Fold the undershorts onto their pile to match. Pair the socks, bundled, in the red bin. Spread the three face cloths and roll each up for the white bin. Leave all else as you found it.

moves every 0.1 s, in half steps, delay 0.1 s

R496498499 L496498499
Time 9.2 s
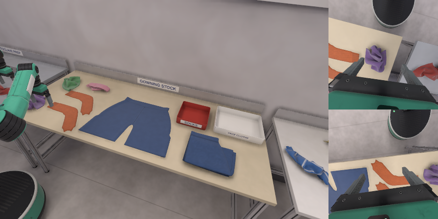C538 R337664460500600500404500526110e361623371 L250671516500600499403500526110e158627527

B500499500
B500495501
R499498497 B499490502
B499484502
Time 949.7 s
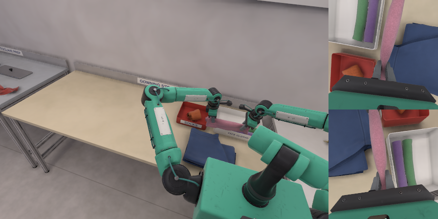C538 R644684447485596525532481593013e706605364 L603685462525597507469515406012e499620428

B502464499
B502467500
B502471500
B502476499
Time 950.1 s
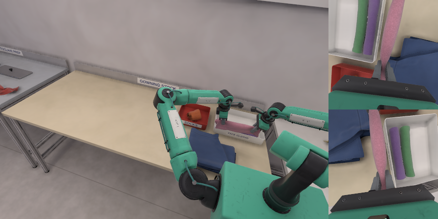C538 R659684443485596525532481593013e722605360 L617685459525597507469515406012e515620424

B502480499
B501484500
B501488500
B500492500
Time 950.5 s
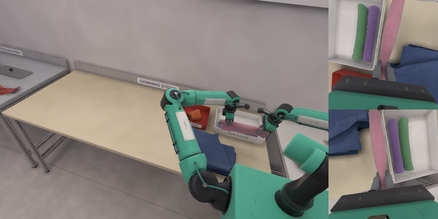C538 R667684441485596525532481593013e730605357 L626685457525597507468515406012e523620422

hold
hold
hold
hold
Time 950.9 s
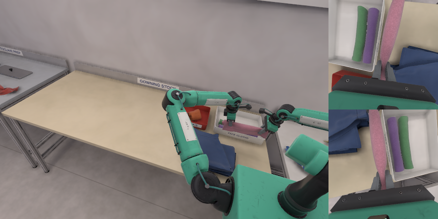C538 R668684441486596525532481593013e732605357 L627685456525597507468515406012e525620422

hold
hold
R512498526 L511498523502500501500
R522498555501498498500 L521496548504500500500
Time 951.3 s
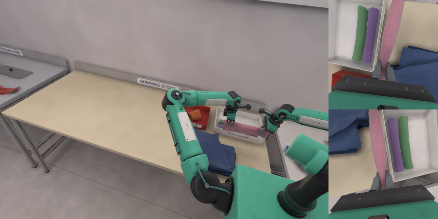C538 R669684441486596525532481593013e732605357 L627685457525597507469515406012e525620422

R527500570 L526498561504500500500
R524500567503500499500 L525498560504500500500
R524498562505500498500 L522496557506500500500
R523498560 L521494553507500498500
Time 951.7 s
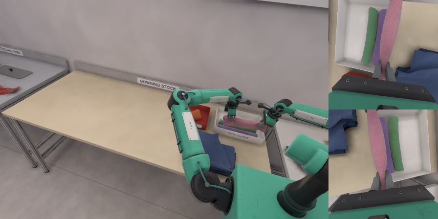C538 R674685456486596524531481593013e730611363 L632685470525596510469517406012e533622425

R523496560503498497500e473524533 L520496554507498498500
R521500559e469524533 L522500557
R521502559507500498500 L522500557507500498500
R521504559510500497500 L521502559510500497500e542512507
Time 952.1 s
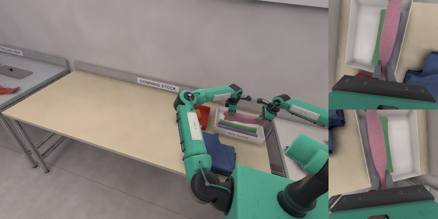C538 R679685469487596526529479593013e725615369 L637685482525596513470521407012e541624427

R519504558510500497500 L519504558512500496500
R518508560512500496500 L519508558512500496500
R519514558512502496500 L517514558511500498500
R518516556511502498500 L518516556511500498500
